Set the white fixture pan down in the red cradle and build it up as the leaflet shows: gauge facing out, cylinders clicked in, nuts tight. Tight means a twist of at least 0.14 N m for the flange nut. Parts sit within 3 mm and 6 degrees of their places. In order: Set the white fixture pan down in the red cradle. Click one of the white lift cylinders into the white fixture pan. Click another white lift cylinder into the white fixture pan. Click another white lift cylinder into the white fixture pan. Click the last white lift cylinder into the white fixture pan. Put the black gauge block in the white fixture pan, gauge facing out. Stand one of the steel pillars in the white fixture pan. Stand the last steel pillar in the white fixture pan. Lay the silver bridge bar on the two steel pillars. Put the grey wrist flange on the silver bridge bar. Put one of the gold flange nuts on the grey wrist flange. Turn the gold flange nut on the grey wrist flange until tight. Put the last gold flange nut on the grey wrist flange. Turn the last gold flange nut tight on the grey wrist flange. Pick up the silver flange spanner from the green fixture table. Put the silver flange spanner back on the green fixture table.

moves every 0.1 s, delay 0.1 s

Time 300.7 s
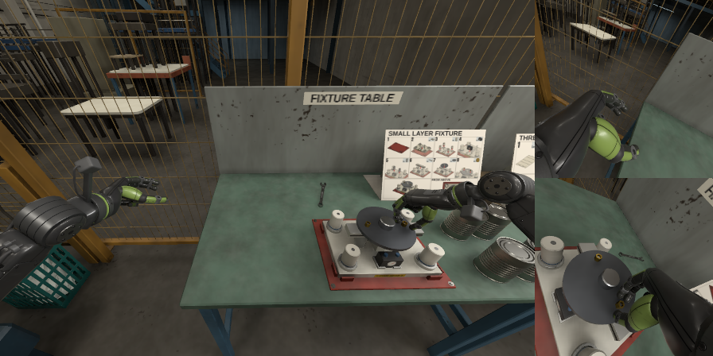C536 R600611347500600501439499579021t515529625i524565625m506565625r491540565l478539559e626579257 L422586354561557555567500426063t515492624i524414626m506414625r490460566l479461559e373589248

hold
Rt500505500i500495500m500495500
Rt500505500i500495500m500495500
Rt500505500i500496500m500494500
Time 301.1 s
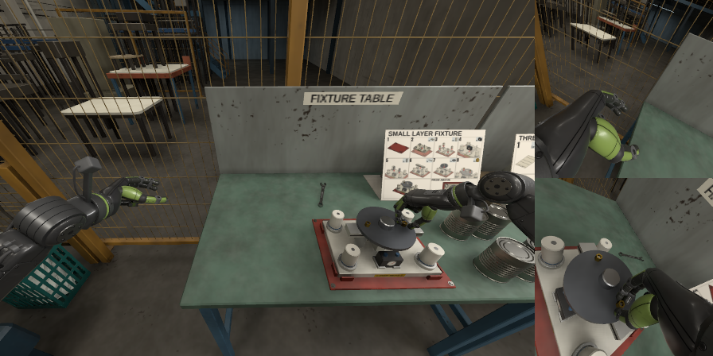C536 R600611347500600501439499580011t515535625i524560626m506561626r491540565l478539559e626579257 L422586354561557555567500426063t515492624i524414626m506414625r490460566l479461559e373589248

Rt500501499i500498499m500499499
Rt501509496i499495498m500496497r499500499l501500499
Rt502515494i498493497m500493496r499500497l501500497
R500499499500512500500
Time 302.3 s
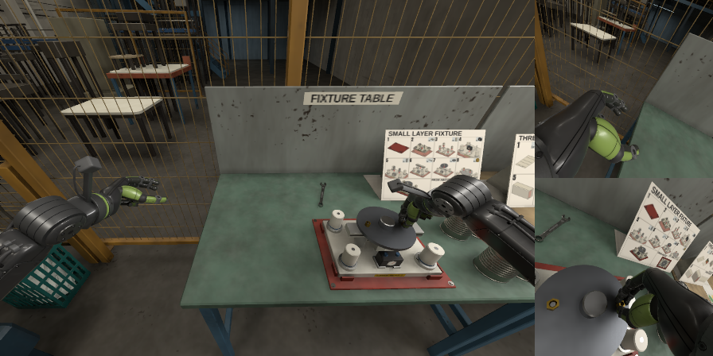C536 R599611347500600501552499586003t512539623i524554624m506559625r490540558l479540553e624583260 L422586354561557555567500426063t515492624i524414626m506414625r490460566l479461559e373589248

Rt508519493i498495498m499487494r500501499l500501499
Rl500501499
Rt507516494i499496498m500489495
Rt503506498i500498499m501496498
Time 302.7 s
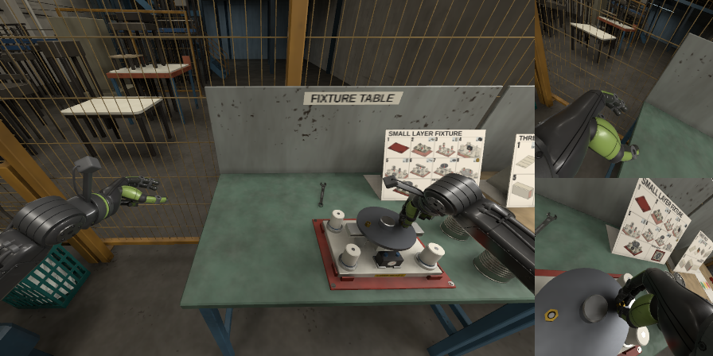C536 R599611347500600501557500582002t512539623i524554624m505559625r490541557l478541551e622585262 L422586354561557555567500426063t515492624i524414626m506414625r490460566l479461559e373589248

Rt500499500i500501500m501501500r500499500l500499501
Rt500497500i500503500m500503500
Rt500495500i500505500m500505500
Rt502491500i500509500m500508499r500500502l501499502
R501499499500500500500t503491501i500509501m500505500r500501505l501499504
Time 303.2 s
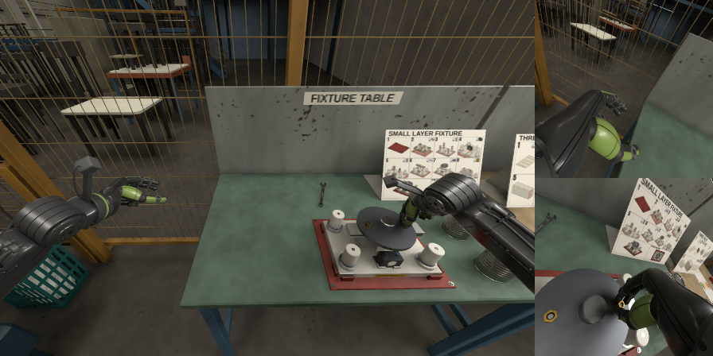C536 R600610348500600501557499582010t511535623i524558624m506562625r490541557l478540552e622585262 L422586354561557555567500426063t515492624i524414626m506414625r490460566l479461559e373589248

Rt503495501m500502500r500500505l501499503
Ri500502501
Rr500500502l500500502
Rr500500502
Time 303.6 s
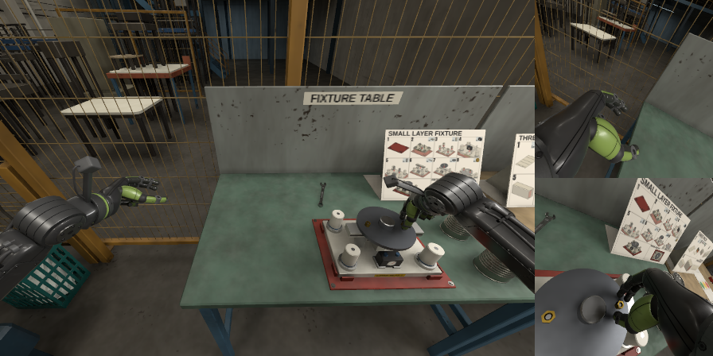C536 R600610348500600501557499582024t515528624i524566626m506567625r490541562l479539556e622584262 L422586354561557555567500426063t515492624i524414626m506414625r490460566l479461559e373589248

hold
Rr500500502l500500502
Rr500500502
R500489499
R500476499l501500501
R497468499502501503500
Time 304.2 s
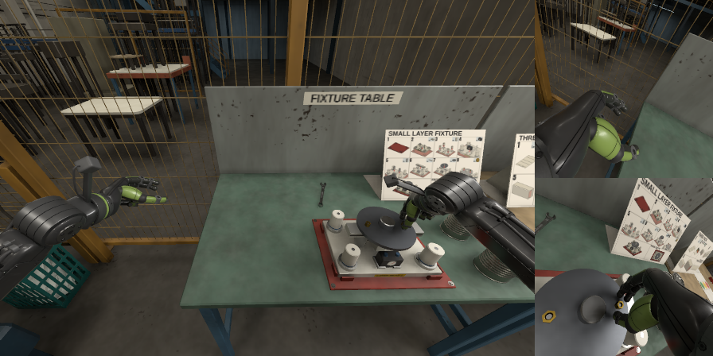C536 R600609348500600500557500582023t515528624i524566626m506567625r490541565l478539559e622584263 L422586354561557555567500426063t515492624i524414626m506414625r490460566l479461559e373589248

R493466499505501507500
R489474500508501511500
R487485501510502513500
R486491501511502513500
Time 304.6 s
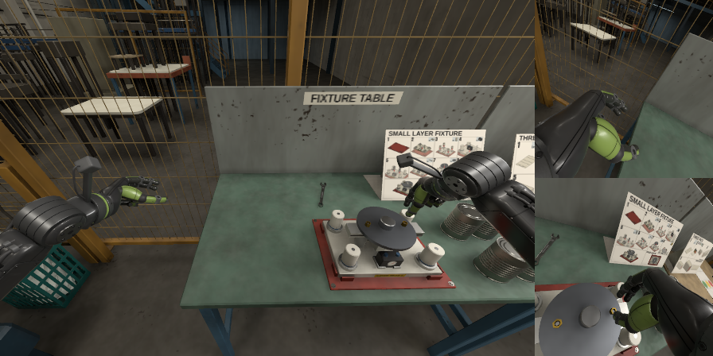C536 R597596348490599508558499581023t515528624i524566626m506567625r490541566l479539559e622582264 L422586354561557555567500426063t515492624i524414626m506414625r490460566l479461559e373589248

R486492501511502513500m501499500
R485493501511502514500
R485493502511502514500m500499500
R485493502511502514500
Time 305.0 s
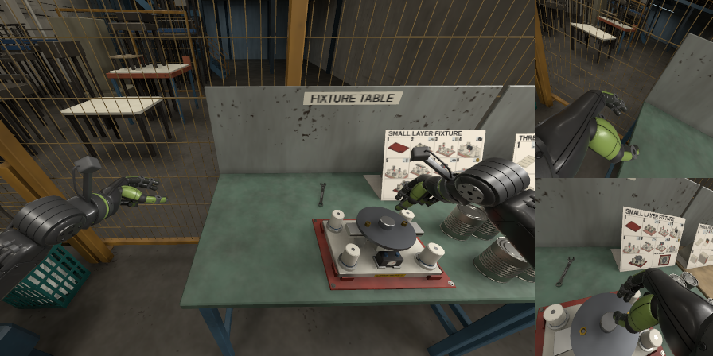C536 R590592350471593524561498579023t515528624i524566626m507566625r490541566l479539559e623585260 L422586354561557555567500426063t515492624i524414626m506414625r490460566l479461559e373589248

R485493501511502514500
R485494501511502514500
R485494502512502514500
R485494502511502514500
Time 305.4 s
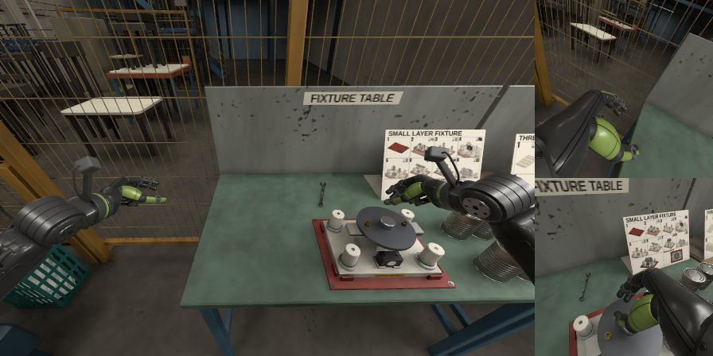C536 R582589351454579540564499577023t515528624i524566626m506565625r490541566l479539559e621591255 L422586354561557555567500426063t515492624i524414626m506414625r490460566l479461559e373589248

R485494502510502513500
R487494501509502511500
R490496500507501508500
R494497499504501505500
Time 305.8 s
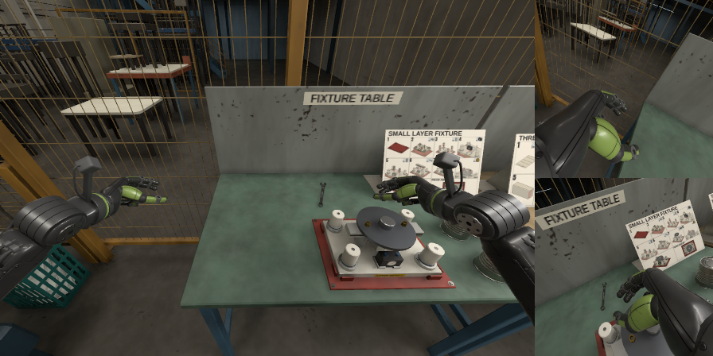C536 R576586353441562552566500575023t515528624i524566626m506565625r490541566l479539559e617600252 L422586354561557555567500426063t515492624i524414626m506414625r490460566l479461559e373589248

hold
hold
hold
hold
B501499500
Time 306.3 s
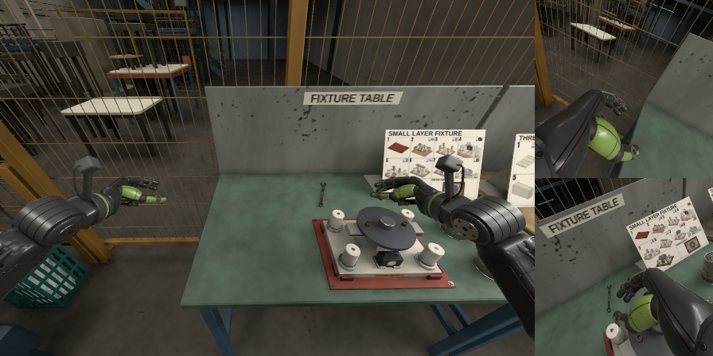C536 R574586353439557555567500574023t515528624i524566626m506565625r490541566l479539559e615602252 L422586354561557555567500426063t515492624i524414626m506414625r490460566l479461559e373589248

B503493497
B507485494
B511476490
B515467487
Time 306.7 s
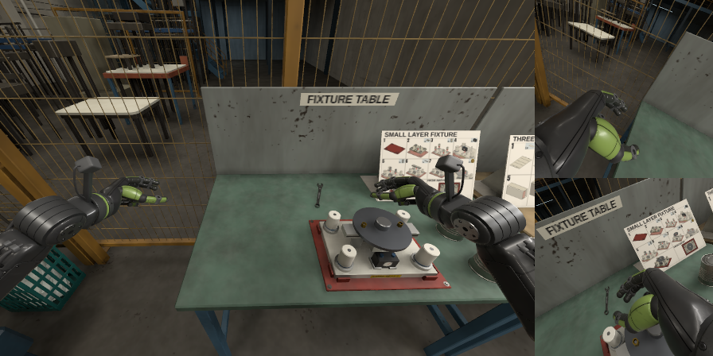C536 R575585354440558555567499574023t515528624i524566626m506565625r490541566l479539559e616602252 L422586354561557555567500426063t515492624i524414626m506414625r490460566l479461559e373589248

B518460483
R503501501 B521454481
B523448479
B525443477
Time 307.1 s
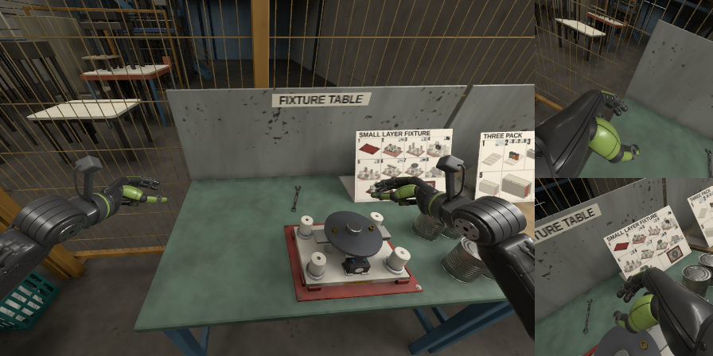C536 R575586353439558555567500574023t515528624i524566626m506565625r490541566l479539559e613602251 L422586354561557555567500426063t515492624i524414626m506414625r490460566l479461559e371590246

B526441476
B527438475
B527438474
B527439475
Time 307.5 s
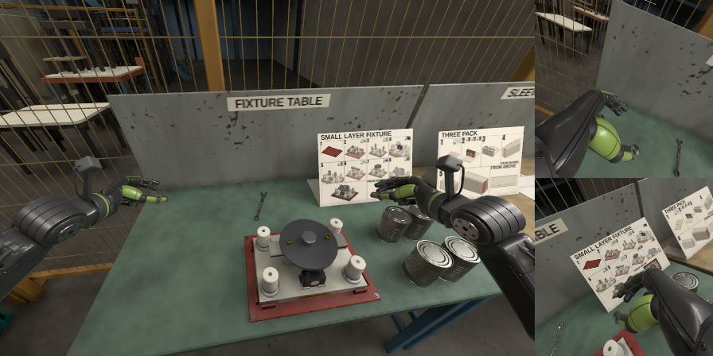C536 R574586353439558555567500574023t515528624i524566626m506565625r490541566l479539559e612602251 L422586354561557555567500426063t515492624i524414626m506414625r490460566l479461559e370589245

B526441476
B525444477
B522450479
B520456482
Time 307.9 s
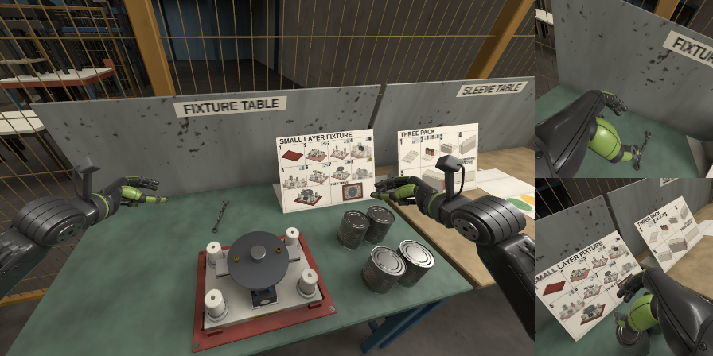C537 R574586353439557555567500574023t515528624i524566626m506565625r490541566l479539559e612602251 L422586353561558555567500426063t515492624i524414626m506414625r490460566l479461559e369589245

B517462484
B514469487
B510478491
B506487495
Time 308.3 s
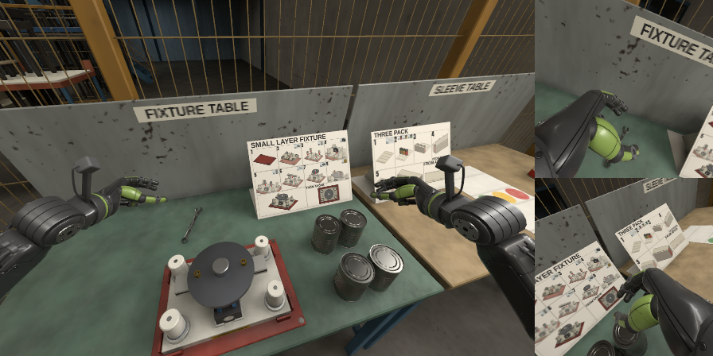C537 R573586353439557555567500574023t515528624i524566626m506565625r490541566l479539559e613602251 L421586353561558555567500426063t515492624i524414626m506414625r490460566l479461559e370589246

hold
hold
hold
hold
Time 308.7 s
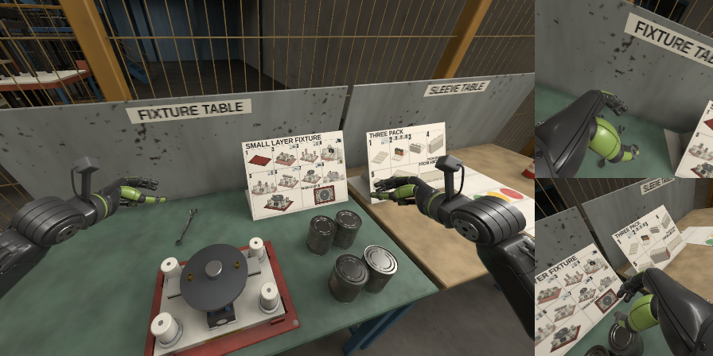C536 R574585353439557555567500574023t515528624i524566626m506565625r490541566l479539559e615602252 L422586353561557555567500426063t515492624i524414626m506414625r490460566l479461559e373589248

hold
hold
hold
hold
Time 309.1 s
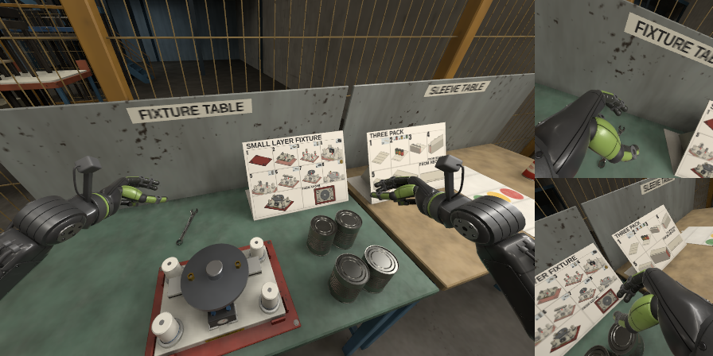C536 R574586353439557555567500574023t515528624i524566626m506565625r490541566l479539559e615602252 L422586354561557555567500426063t515492624i524414626m506414625r490460566l479461559e373589248

hold
Lt500501500i499498500m500501500
Lt500506501i497493501m499513496
Lt500513501i494487500m498531480
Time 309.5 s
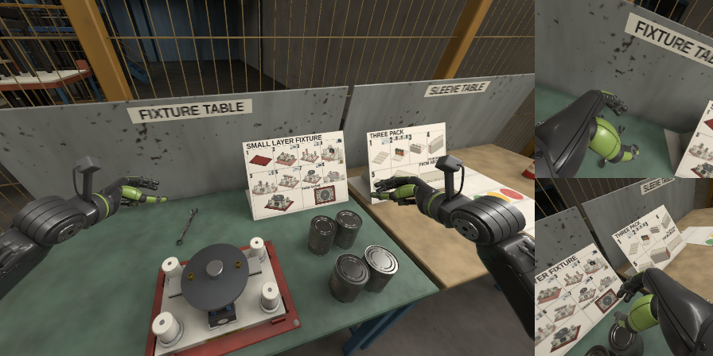C536 R574586353439557555567500574023t515528624i524566626m506565625r490541566l479539559e615602252 L422586354561557555567500426064t515493624i523413626m506415625r490460566l479461559e373589248

Lt500516499i494485498m500539458
Lt500513497i494489497m501526457
hold
Lt500504499
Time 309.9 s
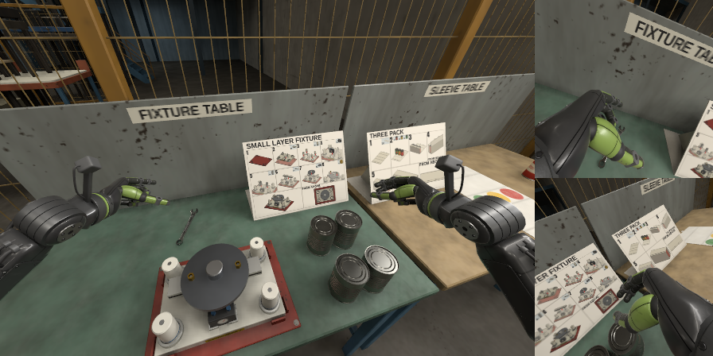C536 R574586353439557555567500574023t515528624i524566626m506565625r490541566l479539559e615602252 L422586354561557555567500426069t515510623i516396624m506456580r490460566l479461559e373589248

Li500499500m500500497
Lm500500498
hold
hold
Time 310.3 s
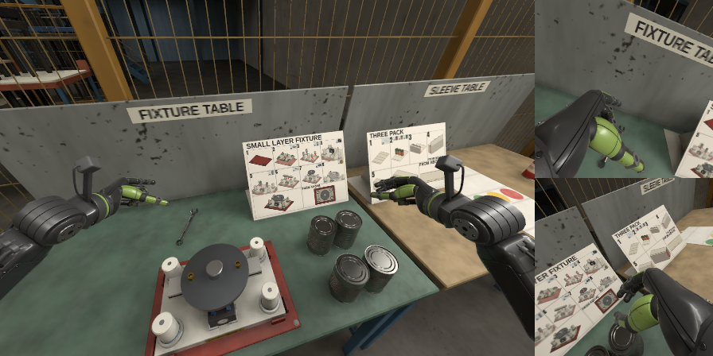C536 R574586353439557555567500574023t515528624i524566626m506565625r490541566l479539559e615602252 L422586354561557555567500426073t515513623i515394624m506456575r490460566l479461559e373589248

L501504501497497502500t500498501i500501501
L501511503493494503500t500491502i500508502m500500499r500500499l500499500
L501516505490492504500t500496501i499504501m500501500r499500500
L501519506488491506500t500494501i499505501r499500500
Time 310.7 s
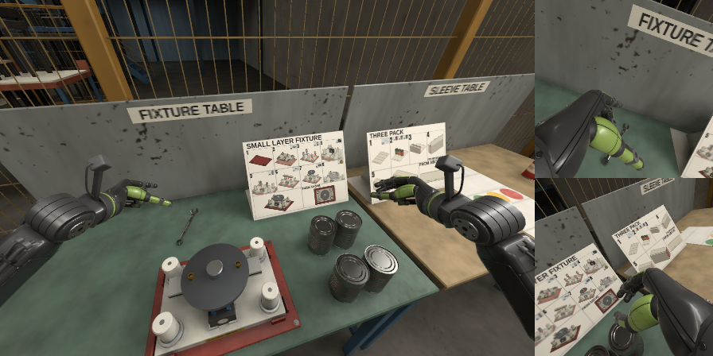C536 R574586353439557555567500574023t515528624i524566626m506565625r490541566l479539559e615602252 L422590355556563554571497430065t515508624i515401626m506456574r490460566l479461559e374591252

L502520507488490507500i500500499m500500501r500500501l500500501
L502521507488489507500t500491500i500505499r501500500
L501521507488489506500t500493502i500502500m500500499r501500499l501500499
L502520507487490506500t501484502i501513501m500500497r500500497l501500497
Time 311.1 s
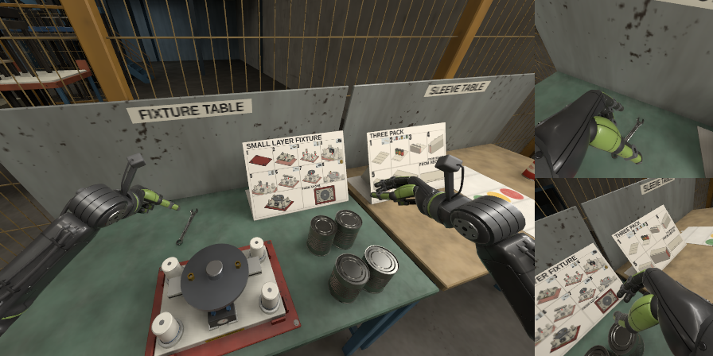C536 R574586353439557555567500574023t515528624i524566626m506565625r490541566l479539559e615602252 L422600358541577548582492443053t515500626i515408627m506457575r490460566l478461560e380594263

L502521508487490506500t500499498i500501498m501500500r499500500l501500500
L501521508487489507500t500499496i500503493m500500501r500500501l500500501
L501521507487489507500t500502493i500500489
L502521507488490506500t500495489i500506486e520499525
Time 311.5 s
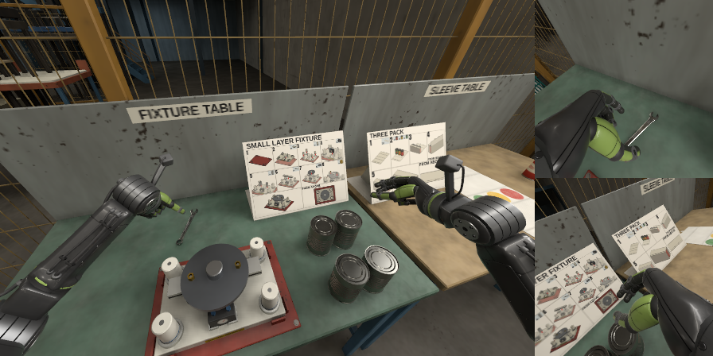C536 R574586353439557555567500574023t515528624i524566626m506565625r490541566l479539559e615602252 L422610361527589537591490459044t515494624i515414623m506457574r490460566l479461559e389597275

L501522508488490506500t501490484i500503492
L500521508488489507500t501489487i501508492
L501521508487489507500i501504495
L501522508488490506500t500492497i501509496
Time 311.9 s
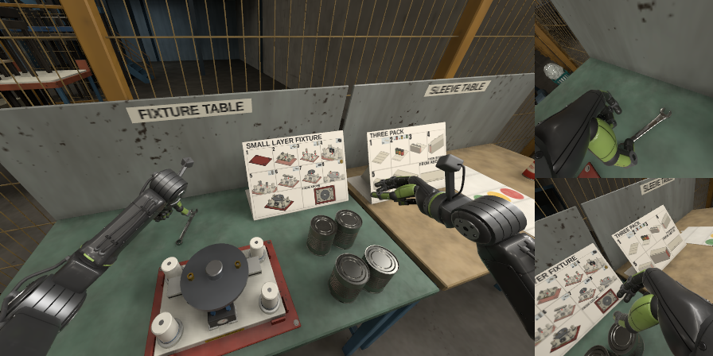C536 R574585353439557555567500574023t515528624i524566626m506565625r490541566l479539559e615602252 L422620365513597522597492476029t517483608i516423610m506457574r490460566l479461559e399597286

L501522508488490506500t500496499i501505498m500500499
L500520508488490506500t500490498i501509497m500500497r500500497l500500498
L500516506491492505500t500499500i500505500m500500501r499500500l500500501
L500511504494494504500i500503501m500500501r500500501l500500501
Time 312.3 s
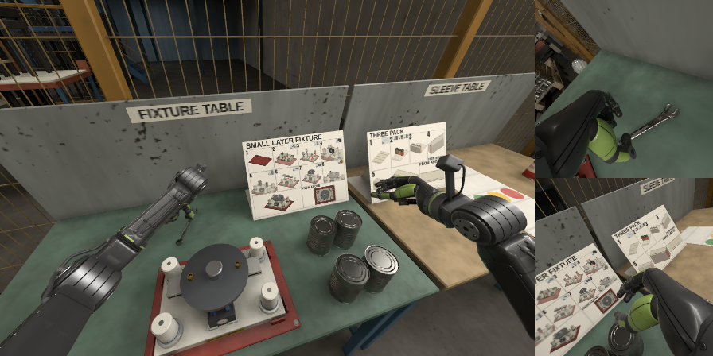C537 R574585353439557555567500574023t515528624i524566626m506565625r490541566l479539559e615602251 L422630368503600504600498491016t516475606i517431606m506457572r490460564l479461558e411595295

L500506501497497502500t501500501i500501502
Lt501498500
L499499499500500500500t501496498i501505498m500500499r500500499l500500499
L498499499t501490496i502511495m500500497r500500497l500500497
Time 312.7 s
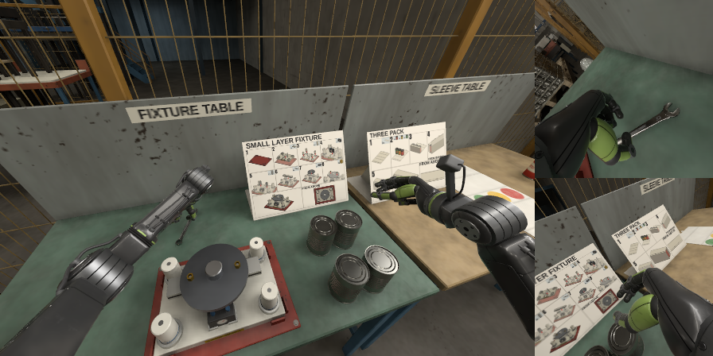C537 R574585353439557555567500574023t515528624i524566626m506565625r490541566l479539559e615602251 L422633368500600500600500495014t517474606i517433608m506457574r490460566l479461560e416594298

Lt500499500i500499500m500500501r499500500l501500500
L499501500r500500501
L500508503500501500500l500500502
L501515506500502500500
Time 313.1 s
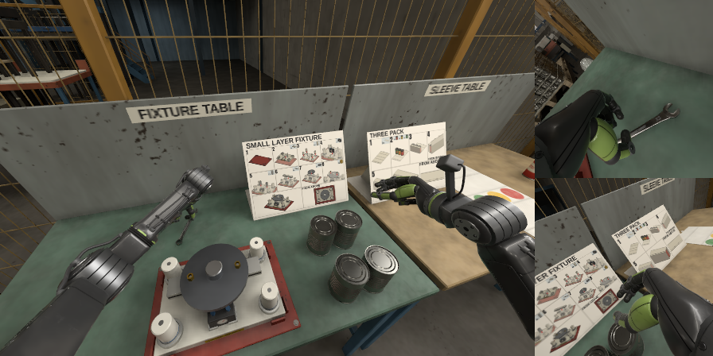C537 R574585353439557555567500574023t515528624i524566626m506565625r490541566l479539559e615602251 L422634369500600500600500495011t517472605i518434607m506457574r490460566l479461559e416594298

L502518506500502500500t500501501
L502518505501502500500
L500515502
L499511500
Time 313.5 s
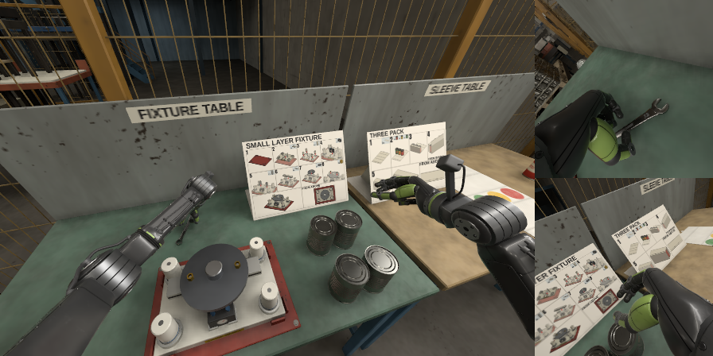C537 R574585353439557555567500574023t515528624i524566626m506565625r490541566l479539559e615602251 L423642372500600500600500492013t517473606i518433607m506457574r490460566l478461560e419596298

L499508499
L500506499
L500503499
hold
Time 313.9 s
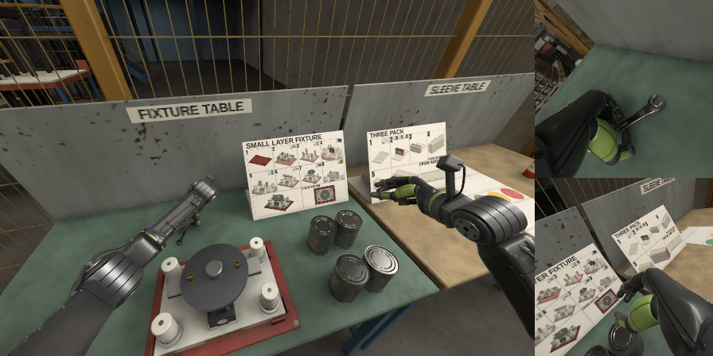C537 R574585353439557555567500574023t515528624i524566626m506565625r490541566l479539559e615602251 L423645372500600500600500492013t517473607i518433607m506457574r490460566l478461560e420597298

hold
L498501498
L497503497
hold
hold
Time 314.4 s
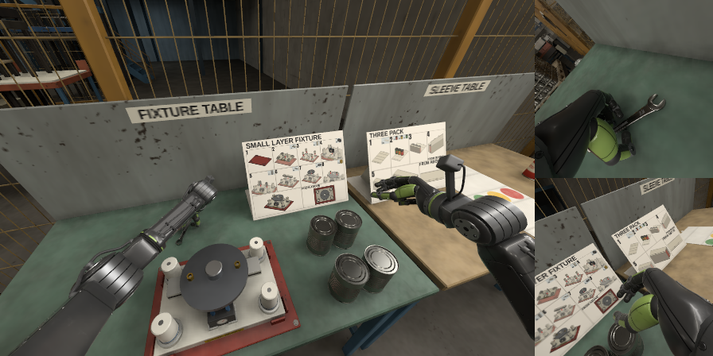C536 R574585353439557555567500574023t515528624i524566626m506565625r490541566l479539559e615602252 L422646372500600501600500492013t518473606i518433607m506457574r490460566l478461560e420598298

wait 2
L498501498t499495501i500504501
hold
L499501499t500496500i500505500
Lt500498500i500505500
Li501505500
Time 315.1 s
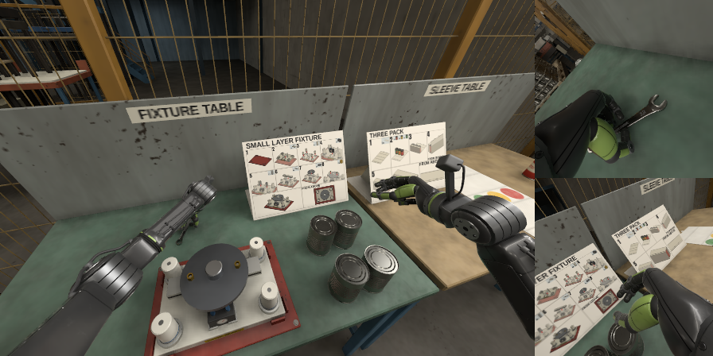C536 R574585353439557555567500574023t515528624i524566626m506565625r490541566l479539559e615602252 L422646372500600501600500493007t517469606i518437608m506457574r490460566l478461560e420598298

Lt500498500i500505500
L499500498t500497500i500505500
L499498498t500499500i500505500
L499495499i500501499m500500499l500500499
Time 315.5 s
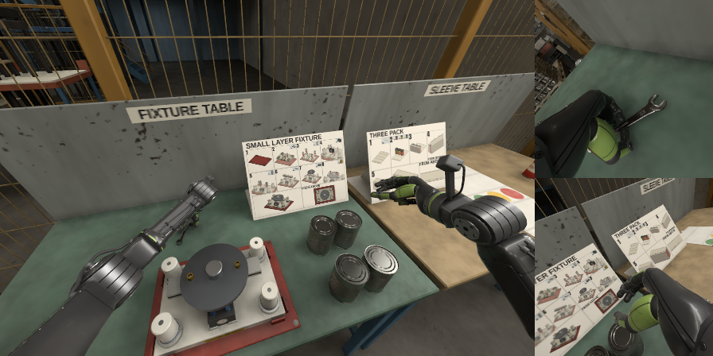C536 R574585353439557555567500574023t515528624i524566626m506565625r490541566l479539559e615602252 L422646372500600501600500492003t517467606i518442608m506457574r490460566l478461560e420598298

L499492499t501497498i501502498m500500497r500500497l501500497e497494502
L500490499
L499489499t501495497i501505498m500500497r500500497l501500497
L499490499t500495498m500500497r500500497l500500498
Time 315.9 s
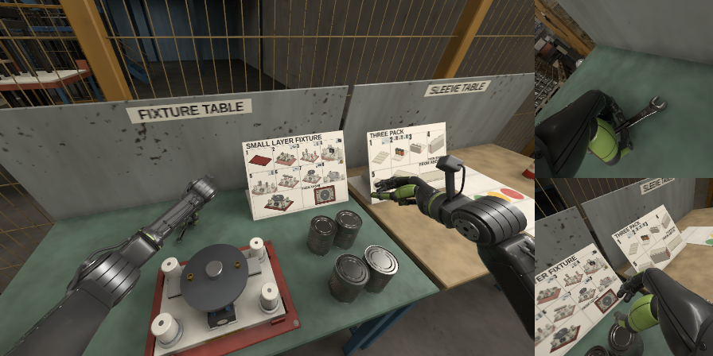C537 R574586353439557555567500574023t515528624i524566626m506565625r490541566l479539559e615602251 L422643371500600500600500492002t518466606i519442608m506457572r490460564l479461557e419596298

L499493499m500500497l500500498
Lm500500497r500500497l500499498
Lt500496498m500500497r500500497l501499498
Lm500500497l500499498
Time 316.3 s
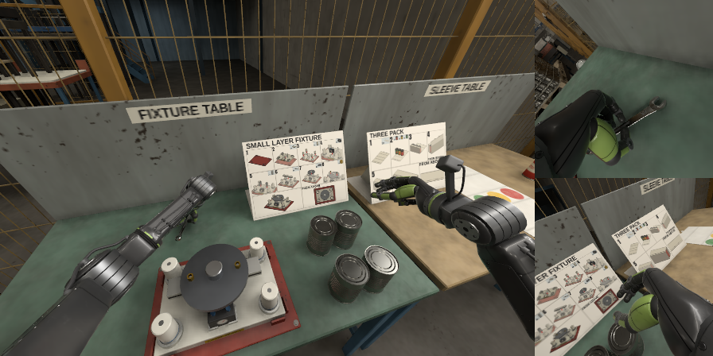C537 R574586353439557555567500574023t515528624i524566626m506565625r490541566l479539559e615602251 L422641371500600500600500492002t518466606i519443608m506457568r490460560l479460555e418596298

L500498499t500495498i501506497m500500497r500499498l500499498
L500496499t500493497i501508496
L499495499i501508495m500499498r499499499l500499498
L499493499t500492496i502509495r499499499
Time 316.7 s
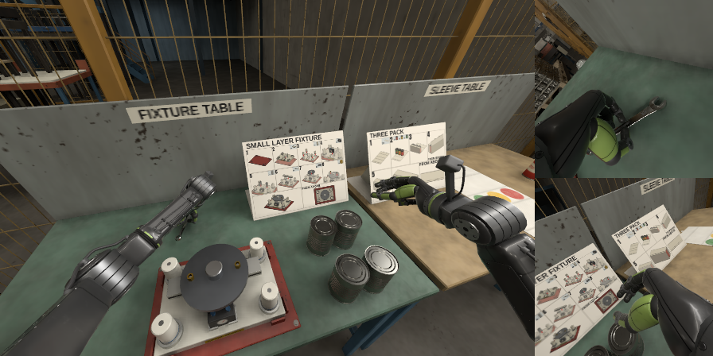C537 R574586353439557555567500574023t515528624i524566626m506565625r490541566l479539559e615602251 L422640371500600500600500492002t518466606i518443608m506457565r491459558l479459552e418595298

L499492499m500499499
L499492499m500499499r500499499
L500493499r500499499
L500495499
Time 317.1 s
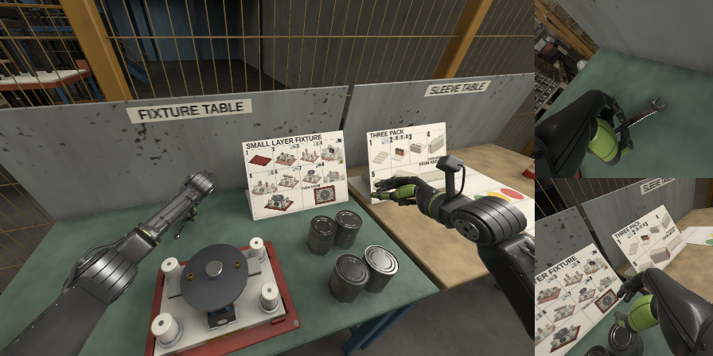C537 R574586353439557555567500574023t515528624i524566626m506565625r490541566l479539559e615602251 L422638371500600500600500492002t518466606i519443609m506455563r490458557l478458551e417595298

hold
hold
L500486495500504500500
L500471490500509500500
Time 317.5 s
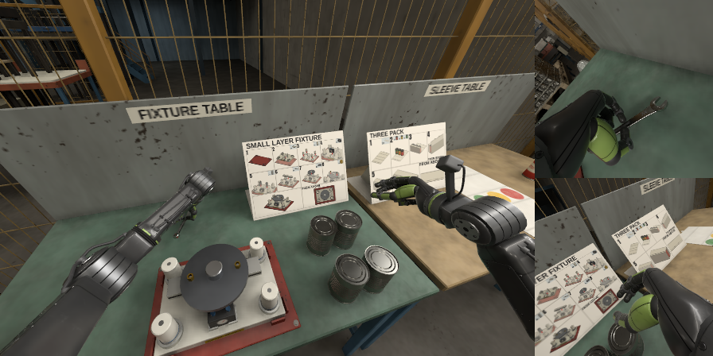C537 R574586353439557555567500574023t515528624i524566626m506565625r490541566l479539559e615602251 L422637371500600500600500492002t518466606i519443609m506455563r490458556l478458551e417594299

L500463486501514501500
L501461484501517501500e470486492
L502467482501518501500e468483491
L501475482501519501500
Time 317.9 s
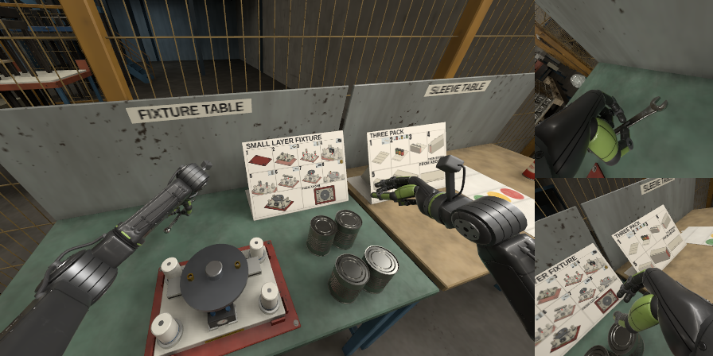C537 R574586353439557555567500574023t515528624i524566626m506565625r490541566l479539559e615602251 L423622366499600502596502473002t518466606i519443609m506455563r490458556l478458551e407591296

L501482482500519501500
L502485483501518501500
L502486483501518500500
L501486482501519500500
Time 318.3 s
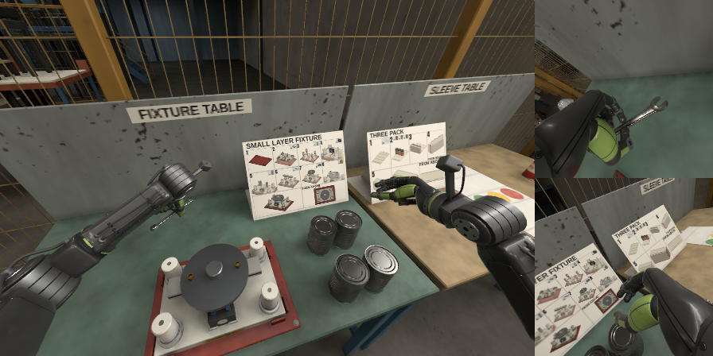C536 R574586353439557555567500574023t515528624i524566626m506565625r490541566l479539559e615602251 L424613359497600505585505447002t518466606i519443609m506455563r490458556l478458551e396588290

L501487482501519501500t500493497i501510493r500499500
L501487482502519501500
L502487482502518500500
L502489481501518500500
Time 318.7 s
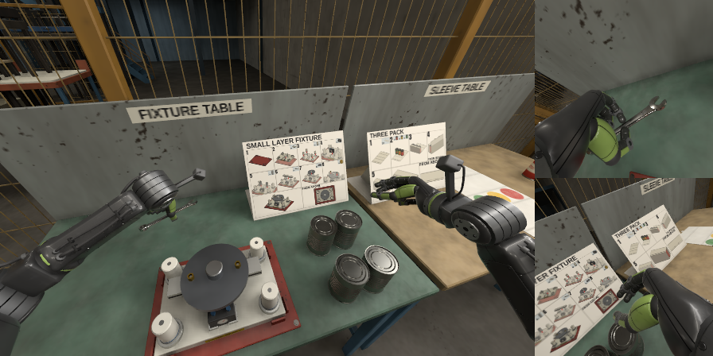C536 R574586353439557555567500574023t515528624i524566626m506565625r490541566l479539559e615602252 L425608352497600508566508425002t518466606i518443609m506455563r490457556l478458551e387585281

L501491481501518500500e479487477
L501492480502519500500
L502495478502519500500
L502497477501519499500
